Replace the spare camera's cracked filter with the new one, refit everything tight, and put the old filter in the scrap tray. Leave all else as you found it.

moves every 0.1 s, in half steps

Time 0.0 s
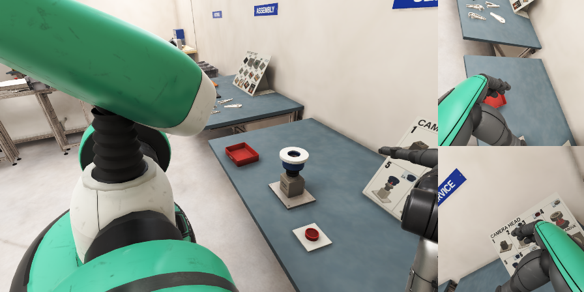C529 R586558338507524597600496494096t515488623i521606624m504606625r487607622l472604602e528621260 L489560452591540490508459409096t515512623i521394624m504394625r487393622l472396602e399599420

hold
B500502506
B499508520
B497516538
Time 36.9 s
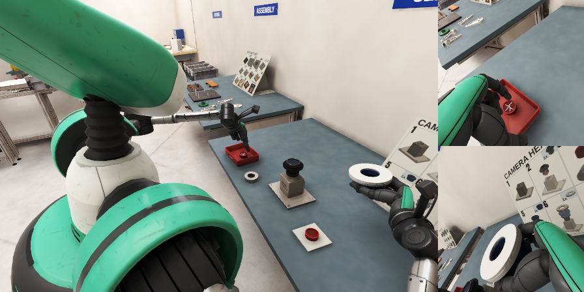C529 R587601370458517589591507541068t517513625i525589626m504603625r488603622l472601604e528612256 L520624472530595498498498400042t515493624i515415625m506457570r490460561l478460554e418580449

L531444409496518493500i500498500m500499504r500500502e515488503
L530446407496518493500r500500502l501500504
L530446407496520493500r500500502
L531446409498520492500r500500502
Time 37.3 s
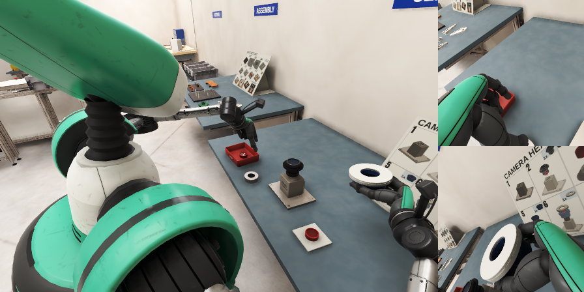C529 R587601370458517589591507541068t517513625i525589626m504603625r488603622l472601604e529612256 L527611450535593491482497402045t515494624i515413625m506456574r490460564l479461559e423579450

L531446409498518492500r500500502
L531452409497518495500e539492496
L532456406496520493500e544490493
L531470402496520493500e548496491
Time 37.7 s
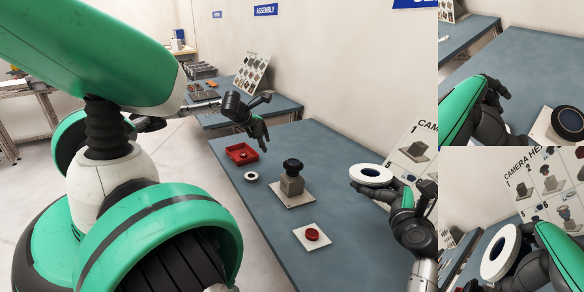C529 R587601370458517589591507541068t517513625i525589626m504603625r488603622l472601604e528612256 L534601430538591484469496405045t515494624i515413625m506456574r490460566l479461560e431577449

L535484400496518493500e553502488
L535494397496518493500
L535498397498518492500
L533500396498520492500
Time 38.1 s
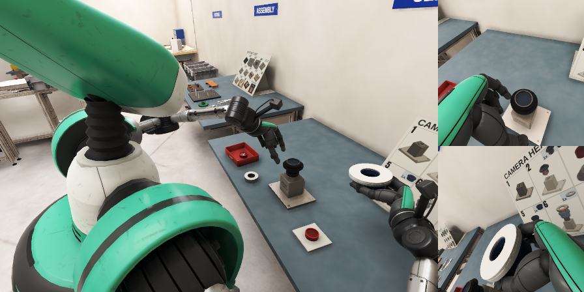C529 R587601370458517589591507541068t517513625i525589626m504603625r488603622l472601604e529612256 L542600408540589477456497410045t515494624i515413625m506456574r490460566l479461560e443578445

L534504398496520493500
L532518406496518493500e549514472
L529538414496518493500e536520475
L526560425495518491500e524532477
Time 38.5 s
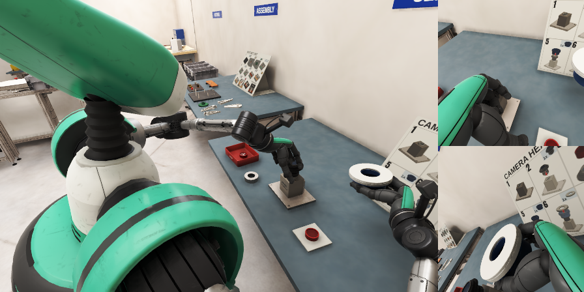C529 R587601370458517589591507541068t517513625i525589626m504603625r488603622l472601604e528612256 L549606388540587470444497417045t515494624i515413625m506456574r490460566l479461560e454582439

L522578434497518490500e513542479
L521588440498518492500e508546477
L521590440496518493500e507546475
L518592439495518491500e506546474
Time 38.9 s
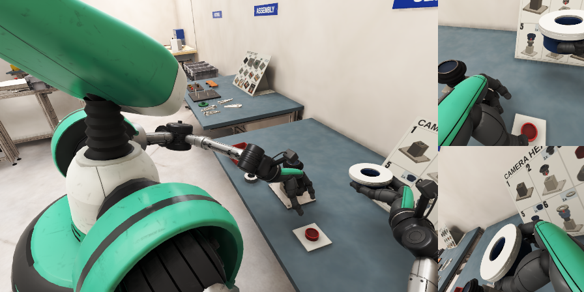C529 R587601370458517589591507541068t517513625i525589626m504603625r488603622l472601604e528612256 L554624375540584463433499426045t515494624i515413625m506456574r490460566l479461560e457591434

L517586444497518490500
L511552466
L505520488499504498500
hold
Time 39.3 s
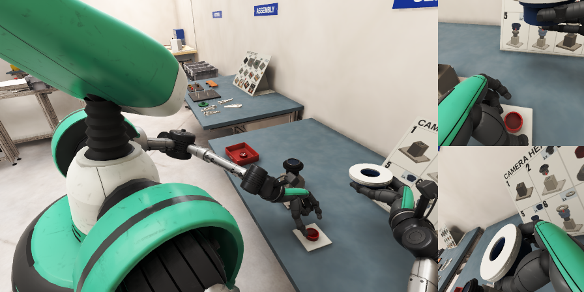C529 R587601370458517589591507541068t517513625i525589626m504603625r488603622l472601604e528612256 L556634368540582459428500431045t515494624i515413625m506456574r490460566l479461560e457597430

hold
hold
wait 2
L499498503
hold
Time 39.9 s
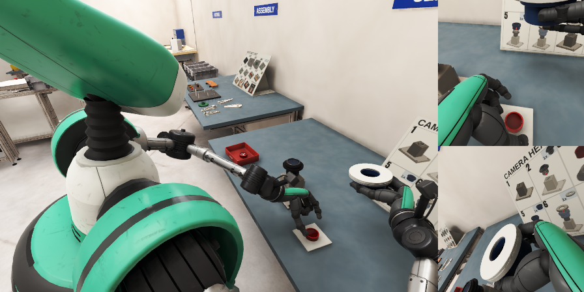C529 R587601370458517589591507541068t517513625i525589626m504603625r488603622l472601604e528612256 L556633369540582459428500430045t515494624i515413625m506456574r490460566l479461560e457597430

hold
L500500500
hold
L502508499t500494500i501507500
L504524502t500489500i501512500
L504536502t500488500i500513500
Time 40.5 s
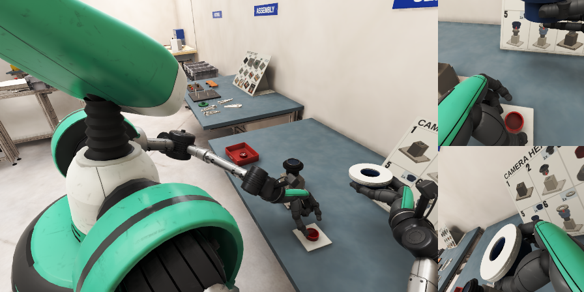C529 R587601370458517589591507541068t517513625i525589626m504603625r488603622l472601604e528612256 L557636369540582459428500431036t515489624i515420625m506456574r490460566l479461560e457598430

L501542502t500490500i500512500
L500534500t500491500i500504500
L500520500t500493500i500504500
Lt500499500i500504500
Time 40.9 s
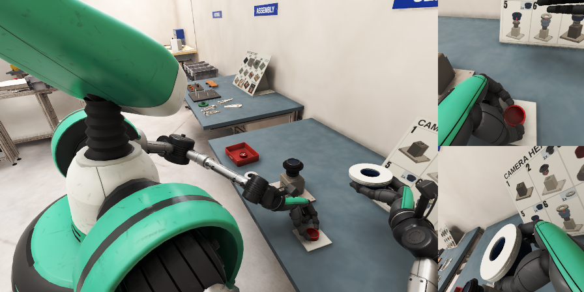C529 R587601370458517589591507541068t517513625i525589626m504603625r488603622l472601604e528612256 L557643369540582459428500431021t515478625i515428625m506456574r490460566l479461560e456601429

Lt500496499i501510498m500500498r500500498l500500498
Lt501491498i502514497m500500497r500500497
Lt500489497m500500497r500500497l501500497
Lt500487497i501513497m500500497r500500497
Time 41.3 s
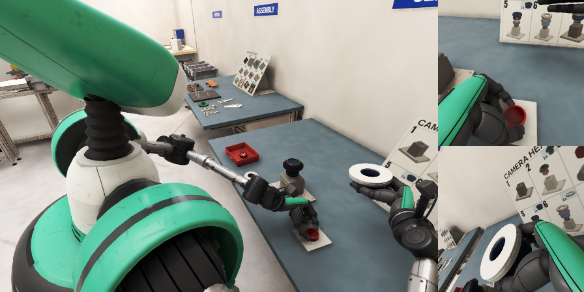C529 R587601370458517589591507541068t517513625i525589626m504603625r488603622l472601604e528612256 L557643369540582459428500431020t515479624i516432625m507456571r490460563l479461557e456601429

Lm500500497r500500497l501500498
Lm500500497r500500497l500500498
L498486501500498500500m500500497r500500497l500500498e505490504
L499458503500496500500e507480508
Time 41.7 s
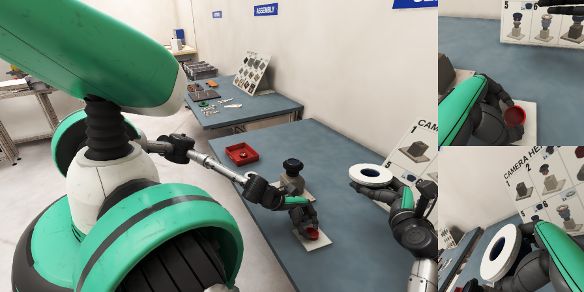C529 R587601370458517589591507541068t517513625i525589626m504603625r488603622l472601604e528612256 L557641369540582459429500430020t515478624i515432625m507456567r491460559l479461554e456600429

L499432510500492500500m500500497r500499498l500499498e509472511
L497420523500490500500e504468516
L497416539500486500500e500466521
L496412553500486500500m500499498r499499499l500499498e495462524
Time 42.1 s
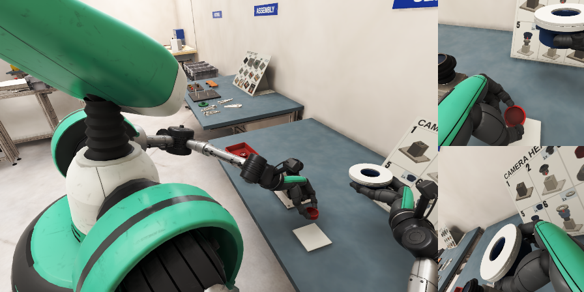C529 R587601370458517589591507541068t517513625i525589626m504603625r488603622l472601604e528612256 L557624375544582463435500424020t515478624i515432625m507456564r491459558l479459553e457594432

L495414563501484502500e490462527
L494418570501484502500e487462526
L494428575500484500500r500499499e482466524
L496438581500484500500e475470526
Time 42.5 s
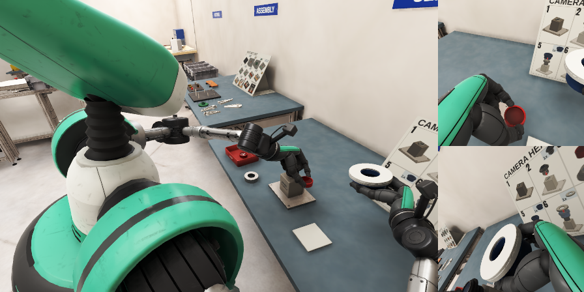C529 R587601370458517589591507541068t517513625i525589626m504603625r488603622l472601604e528612256 L555608391548582468445500417020t515478624i515432625m507455563r490458556l478459551e454586438

L495456588500484500500e472476523
L495474593500484500500e465484523
L496490590502486499500e465490520
L495502579502488499500e468496516
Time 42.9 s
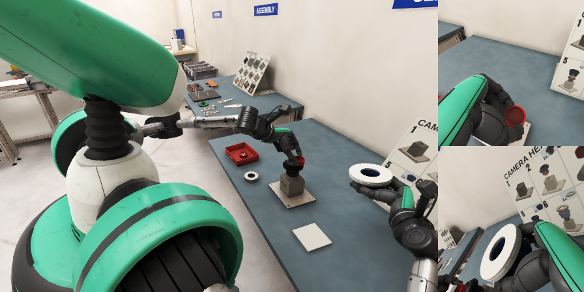C529 R587601370458517589591507541068t517513625i525589626m504603625r488603622l472601604e528612256 L555603410551582474454500411020t515478624i515432625m507455563r490458556l478459551e447582443

L494512561500492500500
L494520542
L496520525500498500500
hold
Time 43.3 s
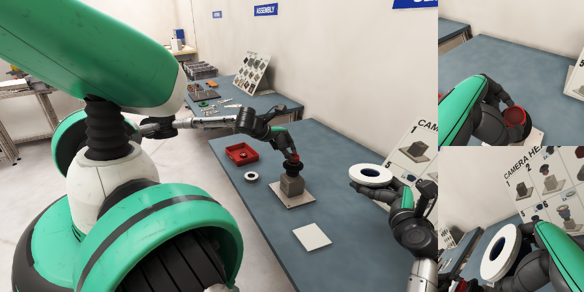C529 R587601370458517589591507541068t517513625i525589626m504603625r488603622l472601604e528612256 L554607418552582475457500410020t515478624i515432625m507455563r490458556l478459551e442583444

hold
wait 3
L499498498
hold
hold
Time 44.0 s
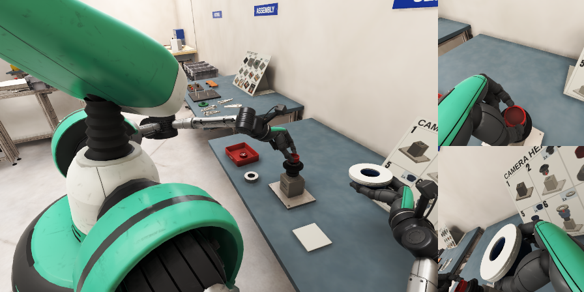C529 R587601370458517589591507541068t517513625i525589626m504603625r488603622l472601604e528612256 L554607418552582475457500410020t515478624i515432625m507455563r490458556l478459551e442584444

L499500498
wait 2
L500502500
L502506499
L500510500
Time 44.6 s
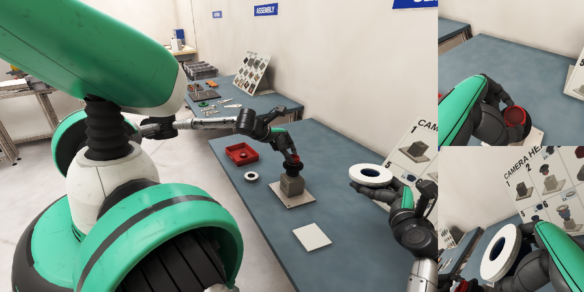C529 R587601370458517589591507541068t517513625i525589626m504603625r488603622l472601604e528612256 L554608418552582475457500410020t515478624i515432625m507455563r490458556l478459551e442584444

L500512500
L500510500
L500506500
hold
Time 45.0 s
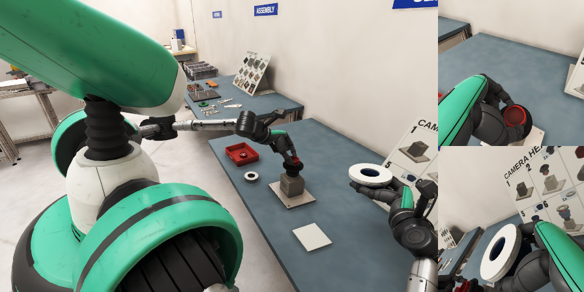C529 R587601370458517589591507541068t517513625i525589626m504603625r488603622l472601604e528612256 L554609418552582475457500410020t515478624i515432625m507455563r490458556l478459551e442585444

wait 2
Lt501491499i502510498r500499500
L499498498t500497500i500503500
L499496498t500501500i500499500r500501500
Lt500501500i500499500r500501500
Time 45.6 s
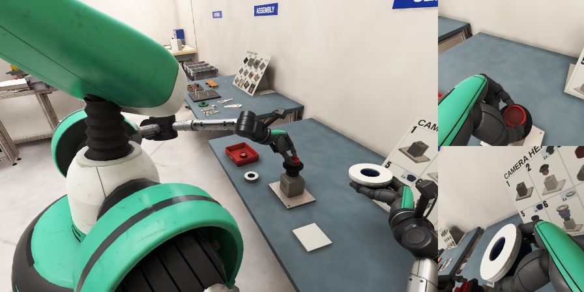C529 R587601370458517589591507541068t517513625i525589626m504603625r488603622l472601604e528612256 L554609418552582475457500410022t514480624i515430626m507455563r490458556l478459551e442585444

L500496500t500502500i500499500
L500494500t500502500i500498500
L498482501t500505500i500493500m500500502r500500501l500501501
L495472503501502502500t500511500i500488500m500501506r500502503l501502503
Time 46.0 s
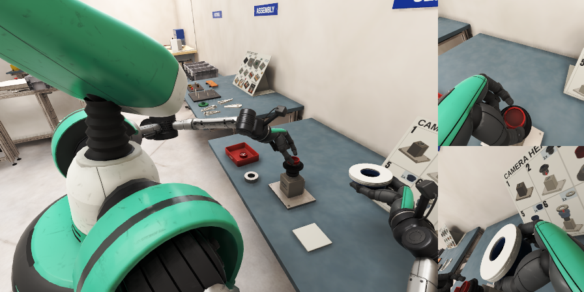C529 R587601370458517589591507541068t517513625i525589626m504603625r488603622l472601604e528612256 L554607418552582475456500410029t514483624i515424626m507455564r490458557l478459552e442584444

L474466519508508509500t500515500i500485500m500502507r500501506l500502505
L452468537514514517500t500514500i500486500m500501507r500501504l500501504e464462521
L435478551516516521500t501508500m500500505r500500503
L428494555517518522500r500500502l501500502
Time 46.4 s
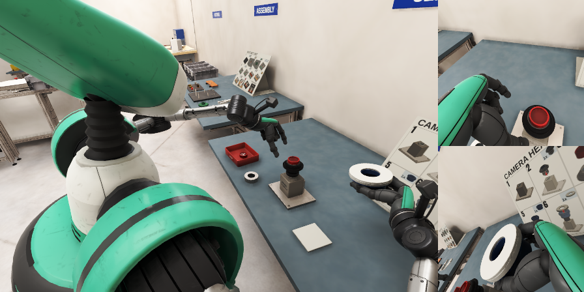C529 R587601370458517589591507541068t517513625i525589626m504603625r488603622l472601604e528612256 L543602426539590479448503415051t515499624i515409626m507457573r490460562l478461556e435578448

L428512555517518522500m500500502r500500502
L435524551517518522500r500500502l500500502
L448546541516518523500r500500502l500500502
L461564532516518523500r500500502
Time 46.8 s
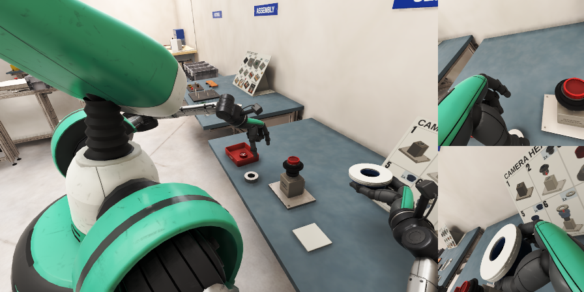C529 R587601370458517589591507541068t517513625i525589626m504603625r488603622l472601604e528612256 L529609436521597487437503423052t515499624i515408626m507457574r490460565l479461559e423576450

L468580525517518522500e481506499
L472590520517518522500e488508500
L474592519516518521500
L476588518516516521500
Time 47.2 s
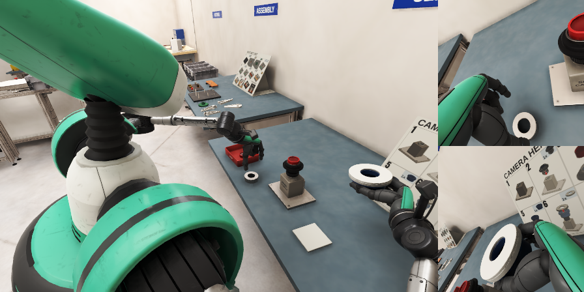C529 R587601370458517589591507541068t517513625i525589626m504603625r488603622l472601604e528612256 L523629441504600497427501432052t515499624i515408626m507457574r490460566l479461559e420579450

L485554511510510513500
L495518503
hold
hold
L497518499t500497500i501501500
